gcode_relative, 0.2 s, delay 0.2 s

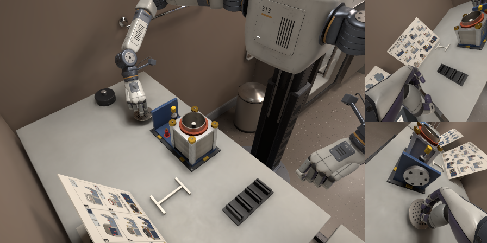R 503 -324 926, 0 0 -100, 40 92 0, 6, tips 16 35 124, 24 56 125, 6 55 126, -10 40 60, -21 39 54. L 433 354 1098, 0 0 -100, -88 48 0, 20, tips 17 -23 106, 17 -72 108, 6 -44 74, -10 -40 66, -22 -39 59. Base. Camera 907 404 1678, -46 -53 -71, -73 68 -3

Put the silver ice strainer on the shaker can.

T1 G91 G1 X0.0 Y0.0 Z0.0 A0.0 B0.0 C0.0 S0.0
T2 G91 G1 X0.0 Y0.0 Z0.0 A0.0 B0.0 C0.0 S19.8
